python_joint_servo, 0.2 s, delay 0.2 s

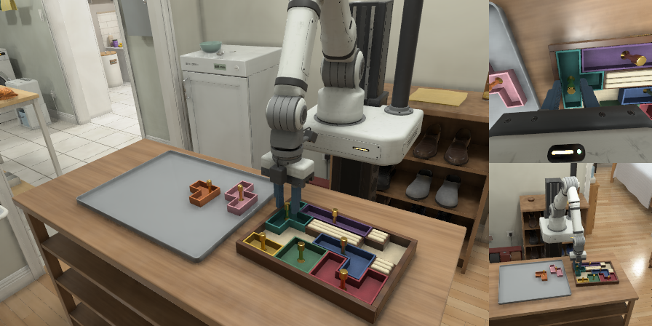R joints -8 33 118 0 29 12, 522 64 911, 1 0 -100, 8 100 1, 32. Torso joints 555. Base. Camera 1131 409 1378, -71 -54 -45, -58 81 -6
arm.servo_j([-0.136, 0.581, 2.052, 0.008, 0.501, 0.206])
arm.gripper.move(0.032)
torso.move(0.555)
base.move(0.000, 0.000, 0.000)

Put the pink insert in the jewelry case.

arm.servo_j([-0.136, 0.567, 2.050, 0.009, 0.517, 0.205])
